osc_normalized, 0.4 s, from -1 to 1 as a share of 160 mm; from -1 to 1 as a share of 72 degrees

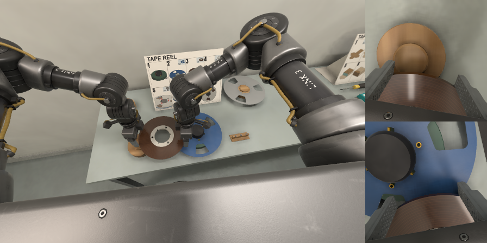R 391 -52 76, 0 -1 -100, -99 11 -1, 90. L 416 177 75, 0 1 -100, 99 -10 0, 90. Base. Head -6 58. Camera 119 -7 641, 53 -6 -85, -11 -99 0

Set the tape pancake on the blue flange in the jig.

[-0.038, -0.181, -0.003, -0.003, 0.006, -0.075, -0.64, 0.091, -0.208, 0.004, -0.005, 0.001, -0.076, -0.63, 0.000, 0.000, 0.000, 0.000, 0.000]
